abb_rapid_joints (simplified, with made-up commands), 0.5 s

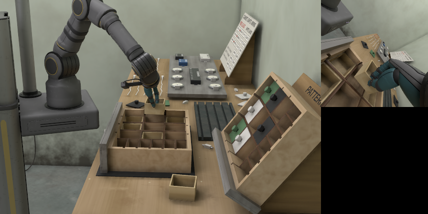R joints 52 27 -8 99 44 84 -147, 342 -244 124, 21 8 -97, 38 91 16, 0, tips 13 34 104, 18 43 106, 2 45 105. Torso joints 529. Base. Camera -85 -1601 593, 30 90 -32, 95 -31 1
MoveAbsJ [52.4,27.0,-8.2,99.1,44.3,83.7,-147.2], v10, fine, tool0;
g_MoveTo 0.0;
Set_thumb [12.7,34.2,103.9];
Set_index [17.7,43.4,105.7];
Set_middle [2.1,44.6,104.8];
Set_torso [528.6];
Set_base [0.0,0.0,0.0];

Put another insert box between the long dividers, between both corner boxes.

MoveAbsJ [52.6,29.3,-7.7,97.1,43.5,85.5,-148.4], v20, fine, tool0;
g_MoveTo 0.2;
Set_thumb [20.4,70.4,79.8];
Set_index [14.8,14.6,86.8];
Set_middle [4.3,31.1,96.8];
